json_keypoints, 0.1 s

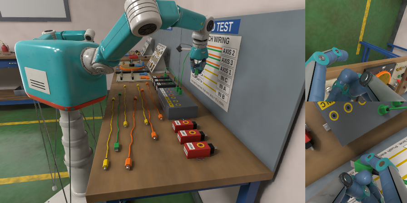R 304 -606 1064, 26 11 -96, 84 -52 17, 0, tips 0 26 79, 18 0 126, 0 19 126, 15 0 92. L 484 359 1030, 32 47 -82, -25 88 41, 0, tips 0 -26 78, 25 0 123, 0 -25 124, 15 0 92. Base. Camera -492 -868 1256, 78 49 -39, 54 -84 0
{"right": {"points": [272.5, -619.1, 1178.9, 295.2, -600.6, 1062.1, 312.0, -610.9, 1065.5], "thumb": [0.0, 26.0, 78.8], "index": [17.9, 0.0, 126.0], "middle": [0.0, 19.3, 126.2], "ring": [14.7, 0.0, 92.4]}, "left": {"points": [444.7, 302.7, 1128.4, 481.1, 368.2, 1034.1, 486.1, 350.6, 1025.9], "thumb": [0.0, -25.9, 78.4], "index": [25.1, 0.0, 123.1], "middle": [0.0, -24.6, 123.7], "ring": [14.6, 0.0, 92.5]}, "base": [0.0, 0.0, 0.000]}

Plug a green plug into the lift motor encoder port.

{"right": {"points": [279.9, -593.0, 1185.3, 315.8, -572.9, 1072.1, 331.5, -584.2, 1076.9], "thumb": [0.0, 22.9, 84.4], "index": [7.1, 1.0, 121.9], "middle": [0.0, 7.2, 121.7], "ring": [18.8, 0.0, 83.3]}, "left": {"points": [444.9, 302.7, 1128.3, 481.3, 368.1, 1034.0, 486.2, 350.6, 1025.9], "thumb": [0.0, -23.4, 84.6], "index": [25.2, 0.0, 123.4], "middle": [0.0, -24.4, 123.8], "ring": [17.8, 0.0, 83.8]}, "base": [0.2, 0.0, 0.000]}
